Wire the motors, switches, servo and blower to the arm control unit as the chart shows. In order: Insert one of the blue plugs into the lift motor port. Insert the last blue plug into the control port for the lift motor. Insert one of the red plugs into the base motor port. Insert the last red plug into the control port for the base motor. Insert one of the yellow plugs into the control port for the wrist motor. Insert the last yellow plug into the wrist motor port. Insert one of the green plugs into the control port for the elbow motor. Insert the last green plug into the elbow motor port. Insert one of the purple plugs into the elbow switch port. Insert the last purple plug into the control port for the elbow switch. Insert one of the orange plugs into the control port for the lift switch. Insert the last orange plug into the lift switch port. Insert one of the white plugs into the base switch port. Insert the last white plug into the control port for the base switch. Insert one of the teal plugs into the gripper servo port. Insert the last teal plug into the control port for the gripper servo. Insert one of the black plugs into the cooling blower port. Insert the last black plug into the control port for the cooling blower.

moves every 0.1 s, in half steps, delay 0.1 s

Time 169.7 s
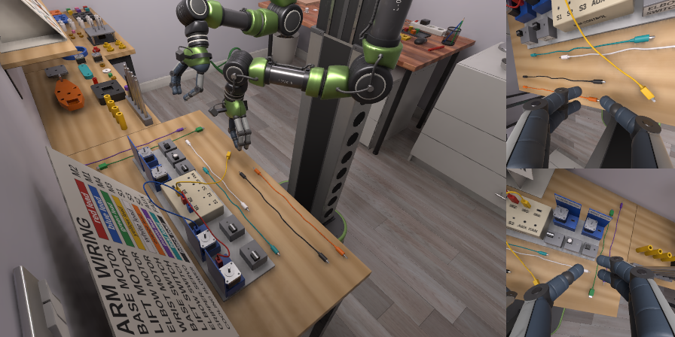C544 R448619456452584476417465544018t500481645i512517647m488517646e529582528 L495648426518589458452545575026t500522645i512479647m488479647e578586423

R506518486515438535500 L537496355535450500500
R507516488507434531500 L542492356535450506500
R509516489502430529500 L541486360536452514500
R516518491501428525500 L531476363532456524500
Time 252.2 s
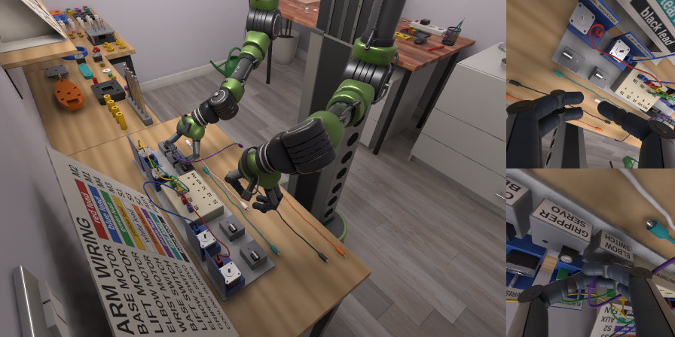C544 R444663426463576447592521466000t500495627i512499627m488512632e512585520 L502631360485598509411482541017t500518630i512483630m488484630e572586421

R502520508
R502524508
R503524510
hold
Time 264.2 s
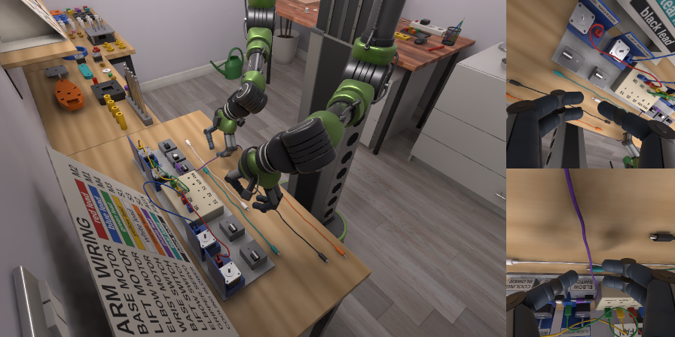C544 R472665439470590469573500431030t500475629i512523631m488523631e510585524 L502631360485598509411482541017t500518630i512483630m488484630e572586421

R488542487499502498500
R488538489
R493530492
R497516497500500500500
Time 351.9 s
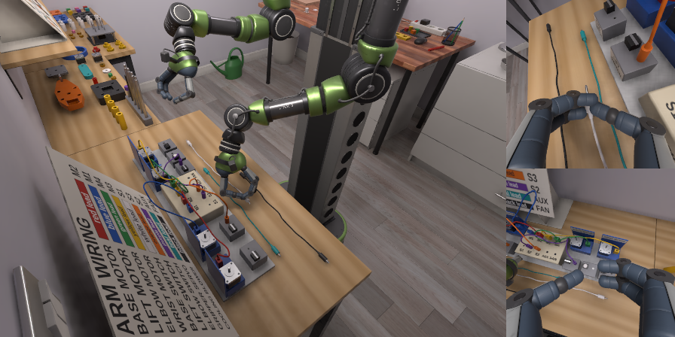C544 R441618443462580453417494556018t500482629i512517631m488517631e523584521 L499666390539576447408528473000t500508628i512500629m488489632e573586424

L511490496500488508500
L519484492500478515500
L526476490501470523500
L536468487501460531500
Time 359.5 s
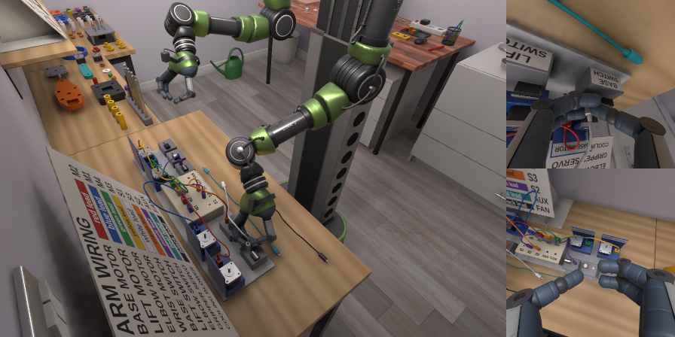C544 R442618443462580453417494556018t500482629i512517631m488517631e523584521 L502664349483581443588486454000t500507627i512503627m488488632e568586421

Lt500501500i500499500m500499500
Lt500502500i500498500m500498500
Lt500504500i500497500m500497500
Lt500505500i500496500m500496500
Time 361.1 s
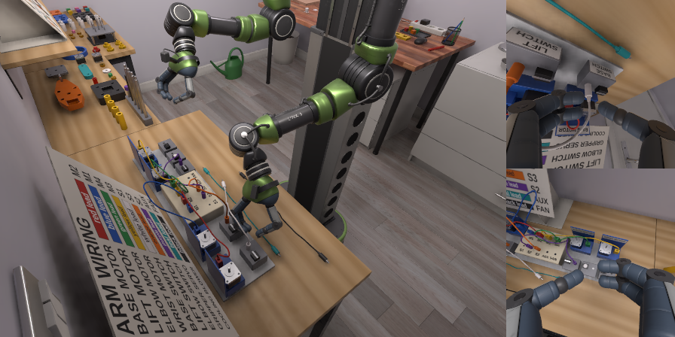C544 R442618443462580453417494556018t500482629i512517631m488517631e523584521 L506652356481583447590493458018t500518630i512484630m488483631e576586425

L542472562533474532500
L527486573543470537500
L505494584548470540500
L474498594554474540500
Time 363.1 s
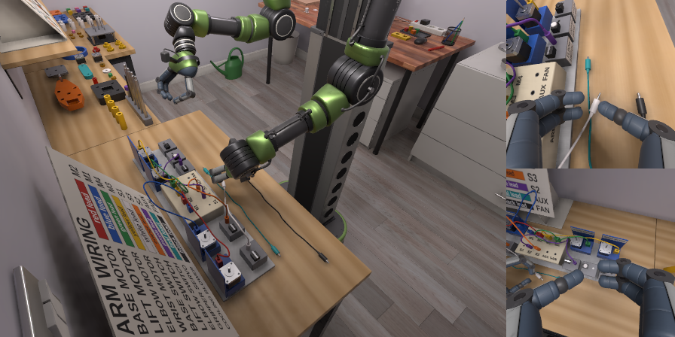C544 R442618443462580453417494556018t500482629i512517631m488517631e523584521 L481665412448575540581528552018t500518630i512484631m488483631e565585419

hold
hold
L499508504500504500500t500502500i500497500m500498500
L499518509500506500500
L496530514498510501500i500498500
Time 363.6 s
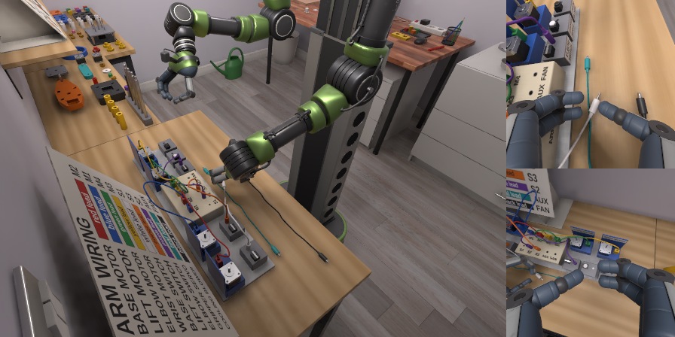C544 R442618443462580453417494556018t500482629i512517631m488517631e523584521 L481667412449575541582528550021t500519630i512482631m488482631e564585418

L494536514498510501500
L495532512
L500524508500504500500
L508512506
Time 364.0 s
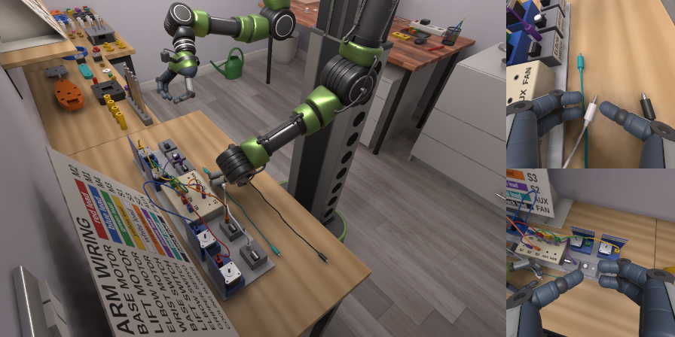C544 R441618443462580453417494556018t500482629i512517631m488517631e523584521 L480673415451575543584528546022t500520630i512481631m488481631e560584417

L517504509
L522500512
L522498512
L521498513
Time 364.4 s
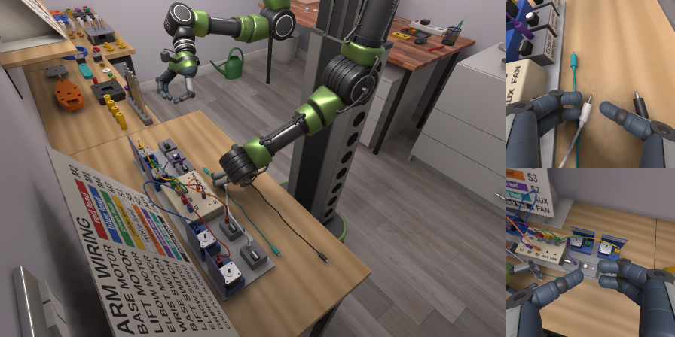C544 R442618443462580453417494556018t500482629i512517631m488517631e523584521 L483673416451576543584528546022t500520630i512481631m488481631e563585418

L520500511
L515500508
L507498504
L502492501
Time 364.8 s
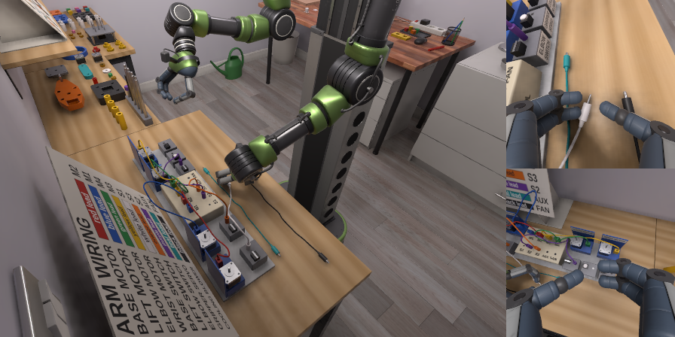C544 R442618443462580453417494556018t500482629i512517631m488517631e523584521 L485673417451576543584528546022t500520630i512481631m488481631e566585420

L499484498500502500500m500501500
L500476494500510500500t500497499i500502499m500502499
L502476487500522500500t500498500i500502500m500502500
L504480480500534500500t500497499i500502499m500502499
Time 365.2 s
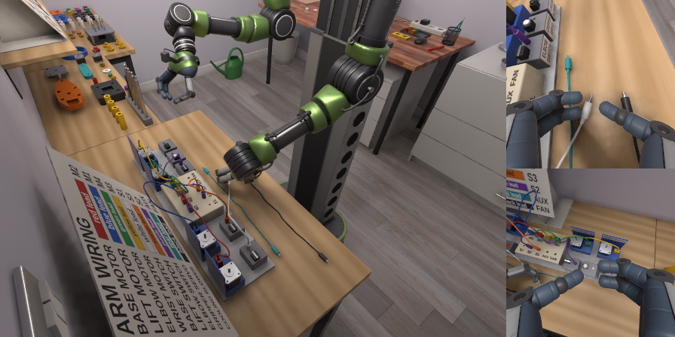C544 R442618443462580453417494556018t500482629i512517631m488517631e523584521 L485670416455576547588528539019t500518629i512482630m488482631e565585419

L506486477500540500500t500500501i500500501m500501500
L506490479500538500500i500500501
L505494484500530500500t500501500
L506496492500518500500i500501500
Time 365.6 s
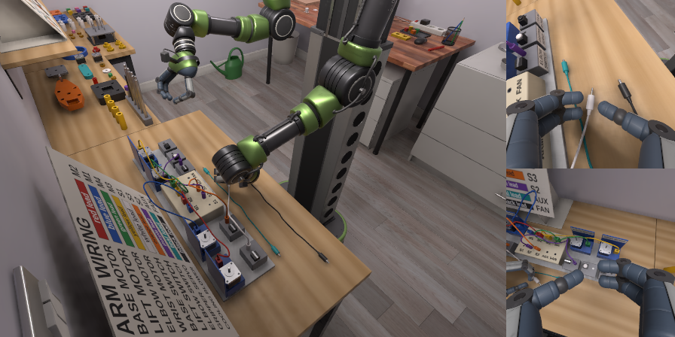C544 R441618443462580453417494556018t500482629i512517631m488517631e523584521 L486668413465575556594528521018t500518630i512482631m488483630e558584415

hold
L502498501
hold
hold
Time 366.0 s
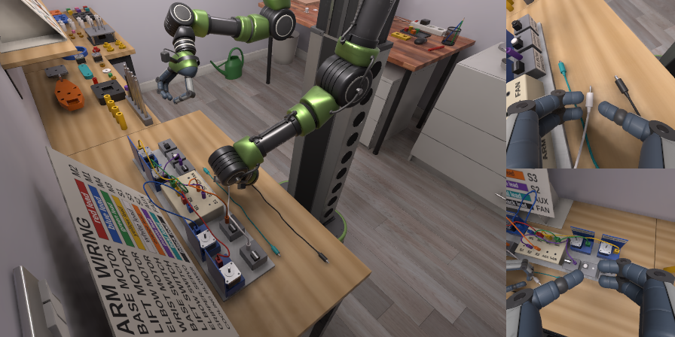C544 R442618443462580453417494556018t500482629i512517631m488517631e523584521 L487668412467575557594528518018t500518629i512483631m488483630e557584415

L497504503498506499500
L493508504498512499500
L489512505498520499500
L488518508498524499500
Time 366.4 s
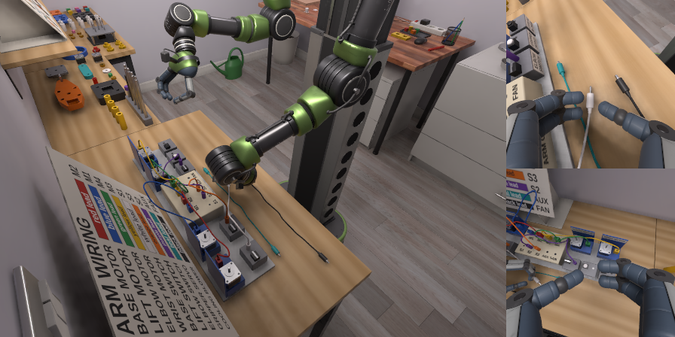C544 R442618443462580453417494556018t500482629i512517631m488517631e523584521 L485670413472576558596528510018t500518629i512483631m488483630e554583414

L490524507498520499500
L494526508
L499522504
L503514503
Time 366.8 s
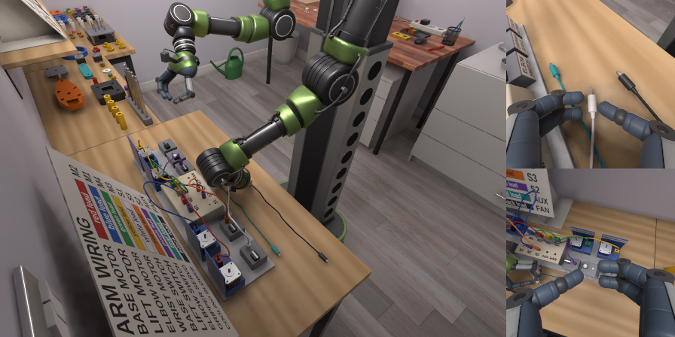C544 R441618443462580453417494556018t500482629i512517631m488517631e523584521 L484674414476577560596527503018t500518629i512483631m488483630e547581412

L502508501498500501500
Lt500500501
Lt500501502
Lt500498502i500505500m500504500
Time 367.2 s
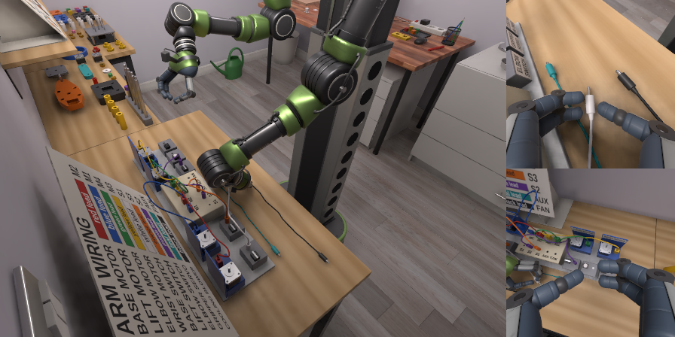C544 R442618444462580453417494556018t500482629i512517631m488517631e523584521 L484674414477577559596527502016t500517628i512483631m488483630e547581411

Lt500497502m500505500
Li500505500m500505500
Lt500497501i500505500m500505500
L502502501t500496501i500505500m500505500
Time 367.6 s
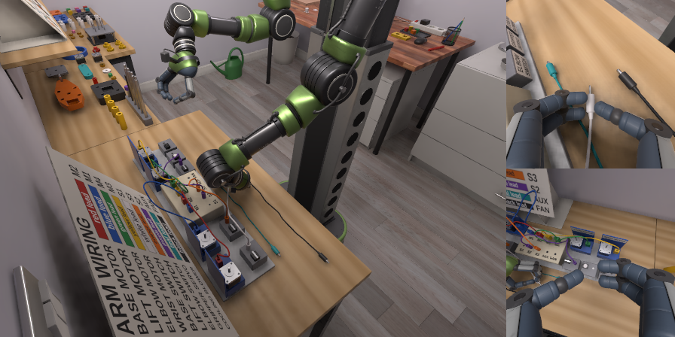C544 R441618443462580453417494556018t500482629i512517631m488517631e523584521 L484674414476577559596528502008t500513629i512489631m488487630e547581411

Lt500496501i500505500
Lt500501500i500505499m500502500
Lt500497498i500503498m500502499
Lt500497497m500503498
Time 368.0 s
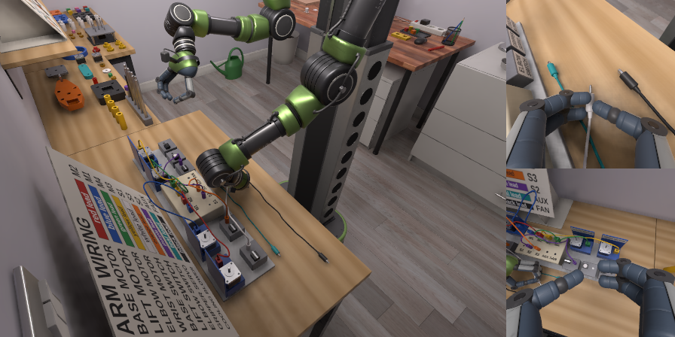C544 R442618443462580453417494556018t500482629i512517631m488517631e523584521 L484674414476577559596528502004t500511630i512493630m488488631e547581411

Lt500496498i500501499
Lm500504499
hold
L504500501
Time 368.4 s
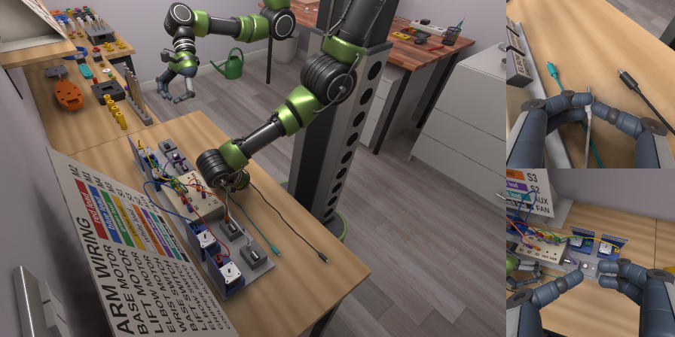C544 R441618443462580453417494556018t500482629i512517631m488517631e523584521 L484674414476577559596528502001t500509628i512494629m488488630e547581411

L504494501t500498499i500501500m500505499
L504484501t500497499m500505498
L502470501m500505498
L501458502t500496498i500502499m500506497
L502458501t500496498
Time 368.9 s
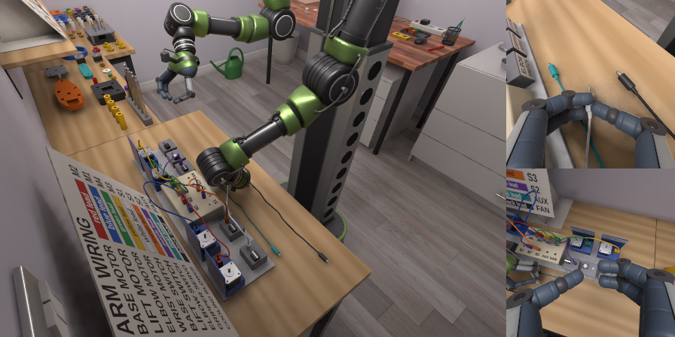C544 R442618443462580453417494556018t500482629i512517631m488517631e523584521 L484670414476577559596528503000t500508628i512495629m488488631e550582413

L502468501t500495498i500502499m500507497
L502482501i500502499m500508496
L501492502t500495498i500502499
Lt500494497i500503499m500509495
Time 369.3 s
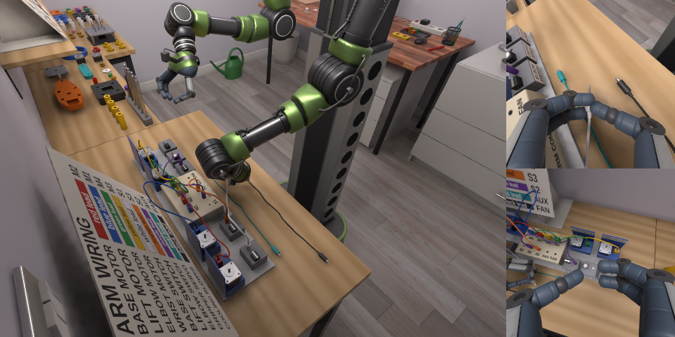C544 R442618443462580453417494556018t500482629i512517631m488517631e523584521 L484666414476577559596527503000t500508629i512497628m488488631e552583414

hold
Lm500510495
hold
L502500499495502504500
L501502498488504508500
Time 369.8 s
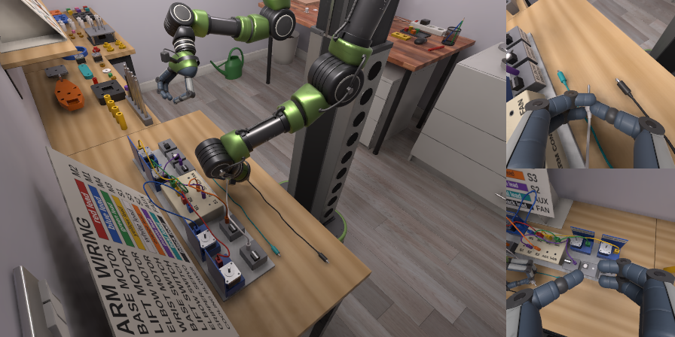C544 R442618443462580453417494556018t500482629i512517631m488517631e523584521 L484666414476578559596528502000t500508629i512498628m488488631e552583414

L500500494477506515500
L499496490469508522500
L500488485459512529500
L499480482450514534500
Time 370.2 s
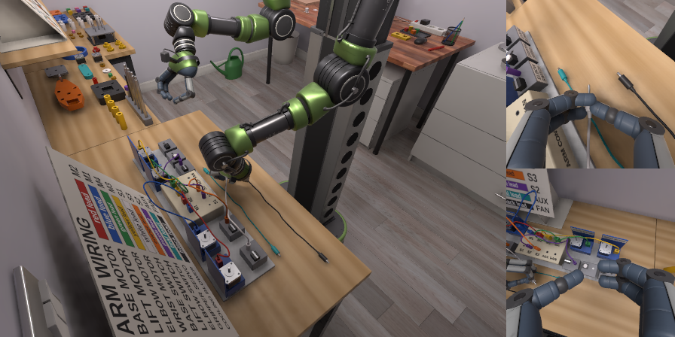C544 R441618443462580453417494556018t500482629i512517631m488517631e523584521 L483666412469583546592539492000t500508629i512498628m488488631e560585418

L497472478447518537500
L496468474444518536500t500493496i500503498m500512493
L494468473444520536500t500491495i500504498m500513492
L493470471443522534500t500490494i500505497m500514491
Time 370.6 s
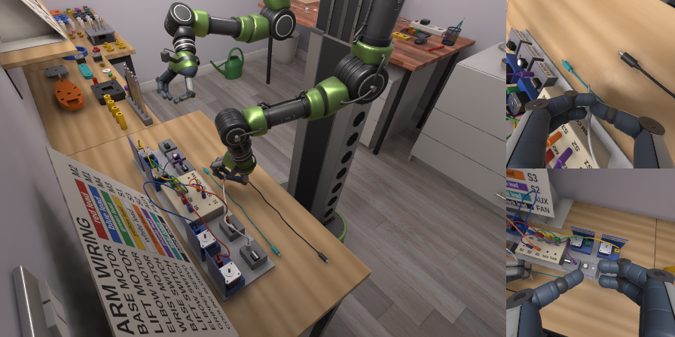C544 R442618443462580453417494556018t500482629i512517631m488517631e523584521 L482662408456586525581550470000t500508629i512498628m488488631e575586424

L493470469445524532500t500488492i500506496m500516490
L492468467445526532500t500487492i500506496m500517489
L491468465444528530500t500487491i500507495
L491468463444530528500t500486491m500518488
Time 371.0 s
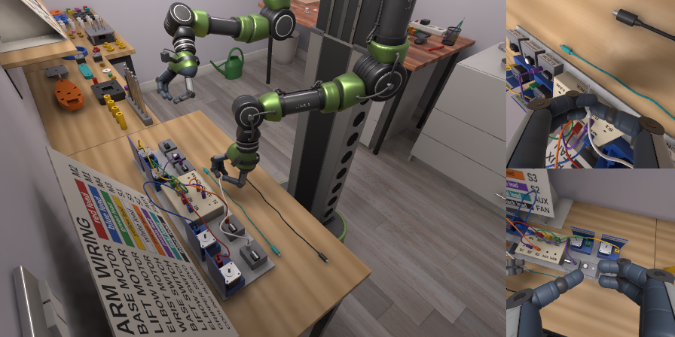C544 R441618443462580453417494556018t500482629i512517631m488517631e523584521 L480656401441581504564550441000t500507629i512500628m488488631e586585426

L490470461443532526500
L490474459442532524500
L488476454444534521500
L487480452443534518500
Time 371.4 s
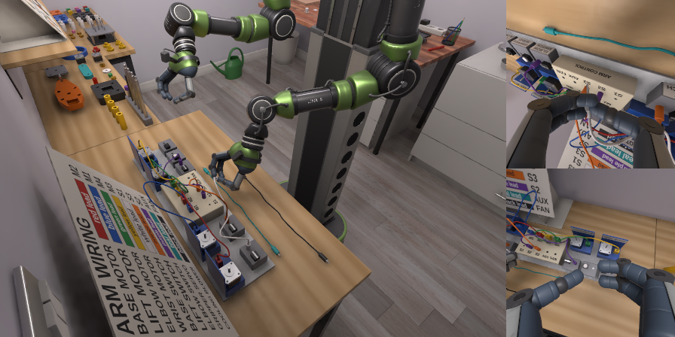C544 R442618443462580453417494556018t500482629i512517631m488517631e523584521 L478651394429569491542533416000t500507628i512500627m488488632e593584427

L487482450446536514500
L487488452447536510500m500519487
L490500459456532507500
L493516469466524504500
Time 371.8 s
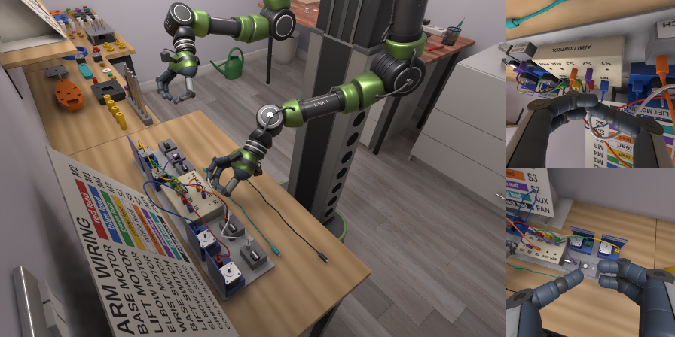C544 R442618443462580453417494556018t500482629i512517631m488517631e523584521 L474647385420559487520505402000t500507628i512500627m488488632e594584429

L497530482478516503500
L500536492487510500500t500491494i500504497m500517488
L501532498i500502499m500511494
L502524499t500493496i500501500m500510496
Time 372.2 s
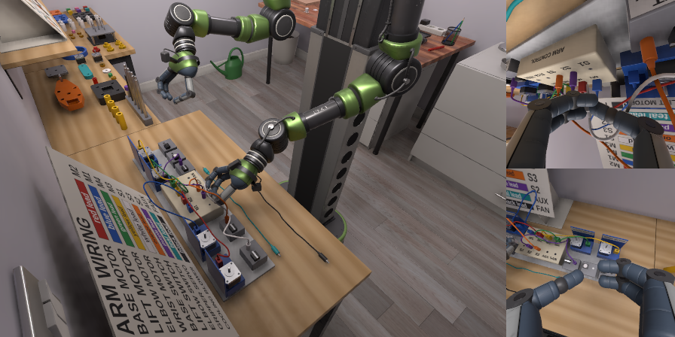C544 R442618443462580453417494556018t500482629i512517631m488517631e523584521 L473652382419557488509493401000t500507628i512500627m488488632e591584429

hold
Li500501499m500510495
L502500499
hold
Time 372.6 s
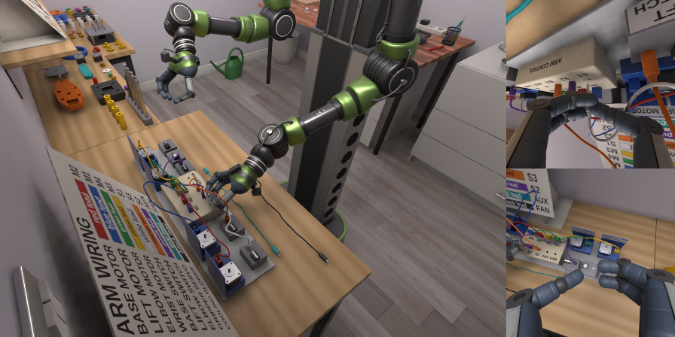C544 R442618443462580453417494556018t500482629i512517631m488517631e523584521 L473655381419557488509492401000t500507629i512499628m488488632e590584429

hold
L501502502498500499500
L500506500493498498500
L500508500493498496500
L502508499
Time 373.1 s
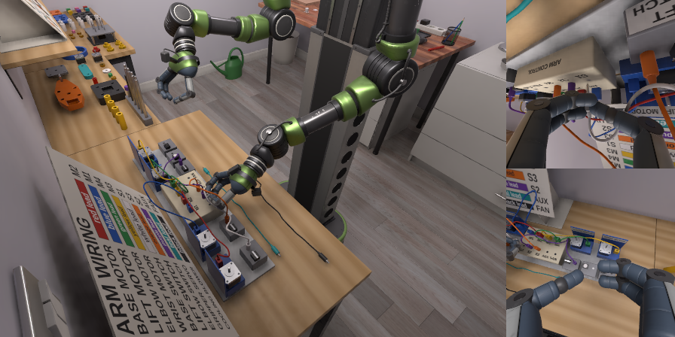C544 R442618443462580453417494556018t500482629i512517631m488517631e523584521 L473656381419558486510489401000t500507629i512499628m488488632e589584428

L501506502498500499500
L501504502
L501504502
L502504499
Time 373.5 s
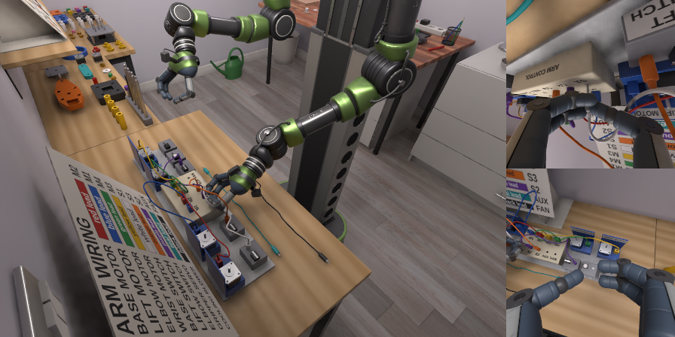C544 R442618443462580453417494556018t500482629i512517631m488517631e523584521 L473657381420558485510488401000t500507629i512499628m488488632e589585428

L502504499
L502506501t500492495i500502499
L502506501t500490494i500504498m500512494
L502508501t500489492i500505497m500513493
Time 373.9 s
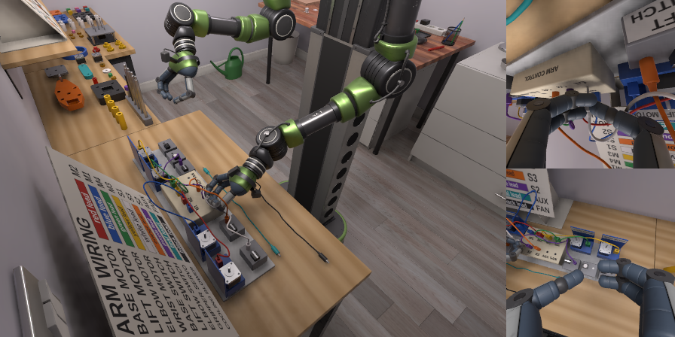C544 R442618443462580453417494556018t500482629i512517631m488517631e523584521 L473658381420558485510488401000t500507629i512499628m488488632e588585428

Lt500487491i500506496m500515492
Lt500486490i500507496m500516491
L502506501t500485488i500507495m500517490
Li500507495
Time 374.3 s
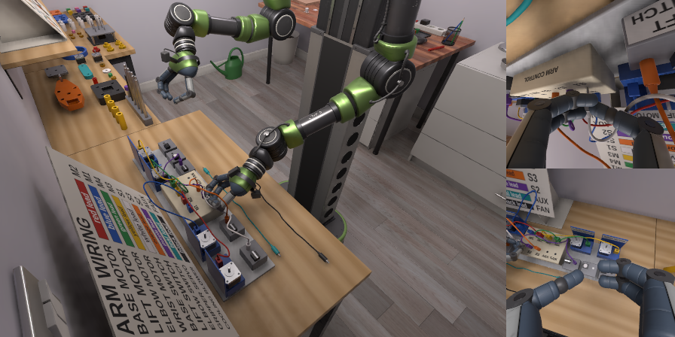C544 R442618443462580453417494556018t500482629i512517631m488517631e523584521 L473658381420558485510488401000t500506628i512500628m488488632e588585428

hold
Lt500485489
L504506501499500502500
L505506503496500507500
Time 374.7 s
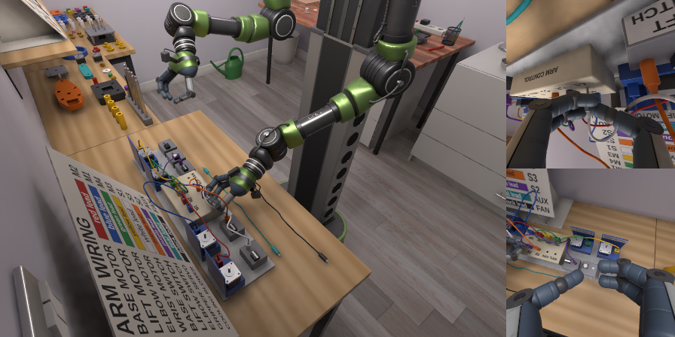C544 R442618443462580453417494556018t500482629i512517631m488517631e523584521 L473658381419557485510488401000t500506628i512501627m488488632e588585428

L507508502
L505510503501500498500
L504510501506500486500
L504512501511500474500
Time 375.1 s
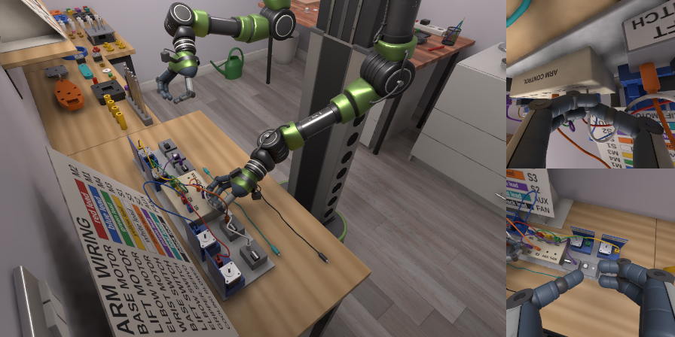C544 R442618443462580453417494556018t500482629i512517631m488517631e523584521 L473659381419557485510488401000t500506628i512501627m488488632e588585428

L504514501513500467500
L504516501514500464500
L505518503513502467500
L505520503511502474500
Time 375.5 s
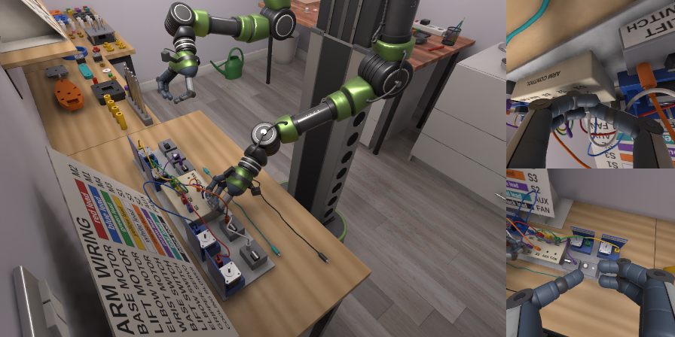C544 R442618444462579453417494556018t500482629i512517631m488517631e523584521 L474659381432572489508493401000t500506628i512501627m488487632e585585427

L505520503507502481500
L507520502
hold
hold
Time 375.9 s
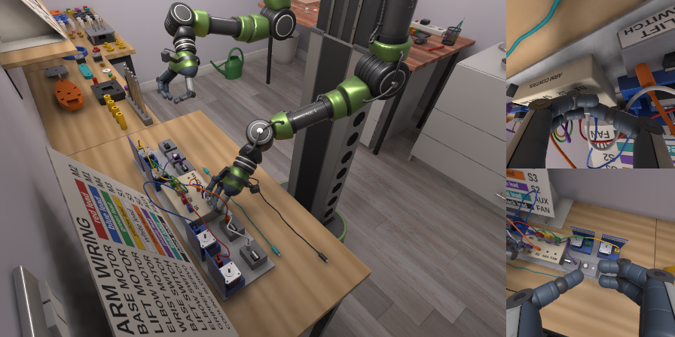C544 R442618443462580453417494556018t500482629i512517631m488517631e523584521 L474661381437577492507495400000t500506627i512501627m488487632e584585427

hold
hold
hold
L505510503503500495500
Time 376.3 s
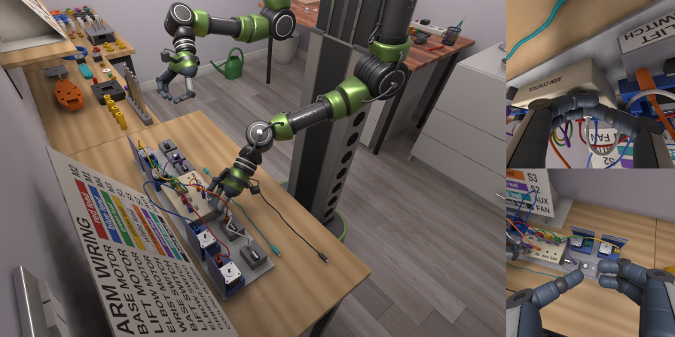C544 R442618443462580453417494556018t500482629i512517631m488517631e523584521 L474661381437578492507495400000t500506627i512501627m488487632e584585427

L505512503504500493500
L505514503505502490500
L505514503505504490500
L505514503505504488500
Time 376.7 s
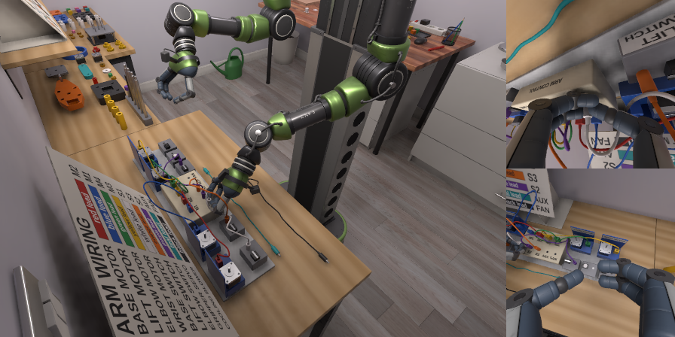C544 R442618443462580453417494556018t500482629i512517631m488517631e523584521 L474662381441581495505498400000t500506627i512501626m488487632e582585427

L505514503505502490500
hold
L506514505503500495500
hold
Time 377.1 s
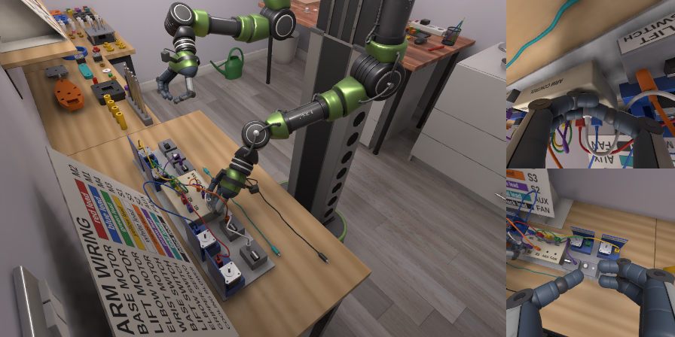C544 R442618443462580453417494556018t500482629i512517631m488517631e523584521 L474662381444583496505499400000t500506627i512501627m488487632e581585426

hold
hold
L504508501
L502502499500500500500t500486490m500517490
L502500499t500492494i500500499m500513493
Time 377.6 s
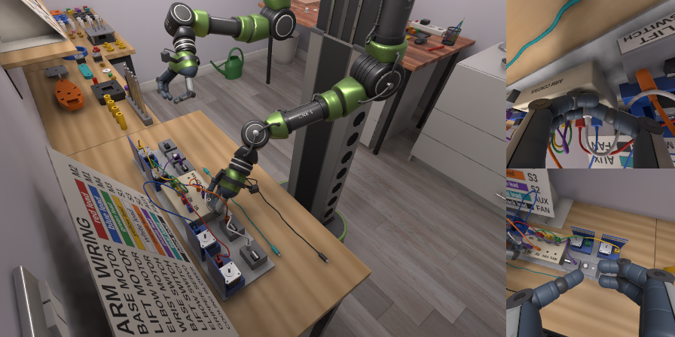C544 R442618443462580453417494556018t500482629i512517631m488517631e523584521 L474662381444583496505499400000t500506627i512501627m488487632e581586426

Lt500503499i500490502m500504496
Lt500511502i500484503m500497498
Lt500513503i500484504m500496499
Lt500513503i500487503m500496499
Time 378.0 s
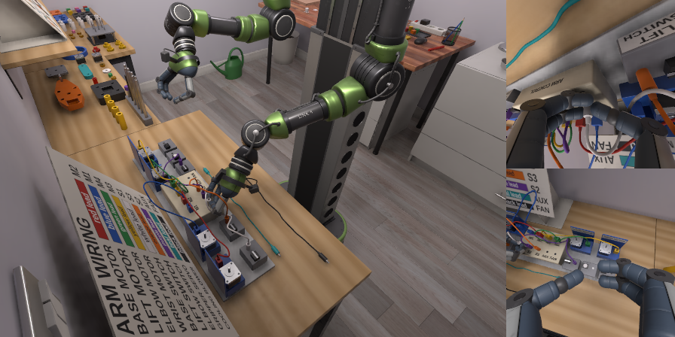C544 R442618443462580453417494556018t500482629i512517631m488517631e523584521 L474662381444583496505499400012t500516629i512489628m488484631e581586426

Lt500506501i500489503
Lt500501500i500491503
Rt500497500i500502500m500502500 Lt500499500i500492504m500501500
R502504501500496506500 L503494503i500493504
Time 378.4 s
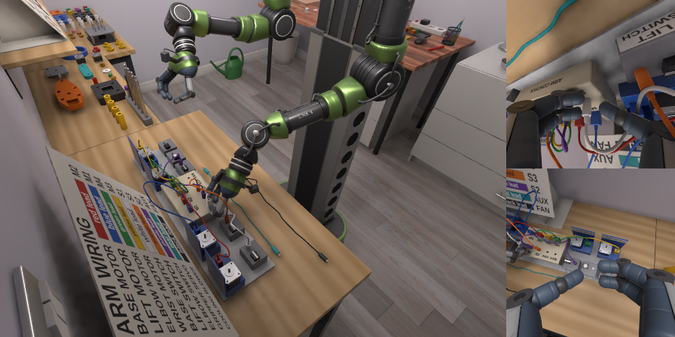C544 R442618443462580453417494556018t500482629i512517631m488517631e523584521 L474662381444583496505499400019t500519629i512484629m488482630e581585426

R505508503501488516500t500498500 L507486502
R509516503505476530500 L513466502
R516522504508464541500 L520448502501498502500i500500501
R522528504510452553500 L528434504506492506500i500504499
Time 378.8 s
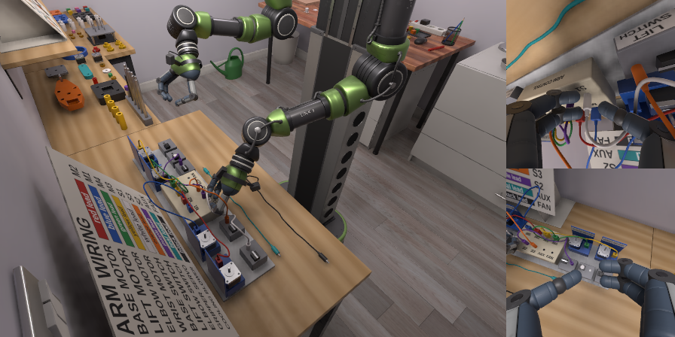C544 R442621443457575450413480545022t500480629i512519631m488519631e526584523 L476657381444583496505499400021t500518629i512478632m488483630e584585427

R526532504512442561500 L533434505514484510500i500505498
R530534503516434566500 L533442505524474516500
R530534503518428566500 L530456503532466522500
R532534503519424563500 L528470502537458526500
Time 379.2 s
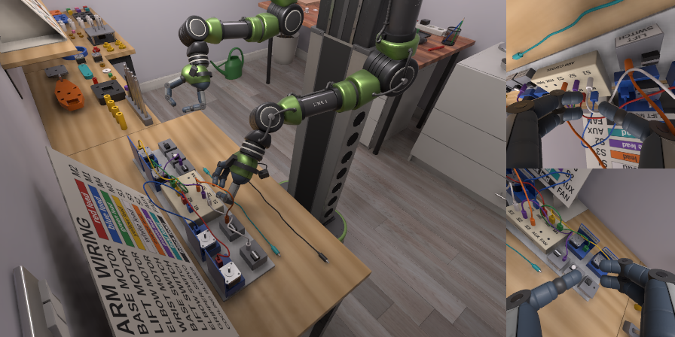C544 R447626444452562438418443507022t500480629i512519631m488519631e531582528 L481646382438578498519513403019t500518629i512482631m488483630e592584431

R530534501518422559500 L525478501542452529500
R532534501519422557500 L527482498544450528500
R530534501521420554500 L529482498544448528500
R530534501522420552500 L530482497544448526500
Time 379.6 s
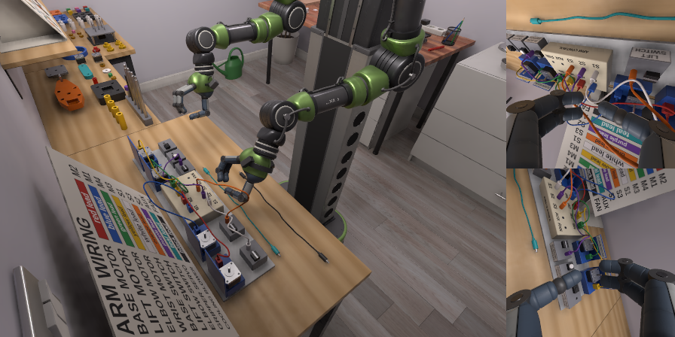C544 R453633443468555423456419461022t500480629i512519631m488519631e533581531 L486642381424565496543546423018t500518629i512483630m488483630e596583435

R530532501523418549500 L530478495542446527500
R530532501525418549500 L534478494544444526500
R530530501527416546500 L538478493543444524500
R530530501528416544500 L544478493542444523500
